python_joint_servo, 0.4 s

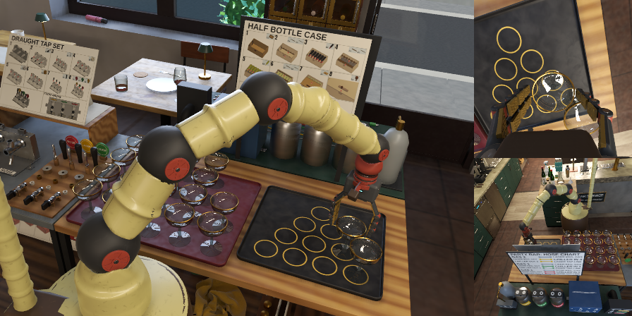R joints 51 36 21 68 0 55 -30, 479 -552 120, 0 0 -100, -35 -94 0, 100. Torso joints 255. Camera -522 -349 944, 83 14 -54, 21 -98 7
arm.servo_j([0.889, 0.620, 0.359, 1.187, -0.001, 0.967, -0.532])
arm.gripper.move(0.100)
torso.move(0.255)

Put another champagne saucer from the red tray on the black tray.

arm.servo_j([0.886, 0.610, 0.354, 1.190, -0.001, 0.982, -0.519])
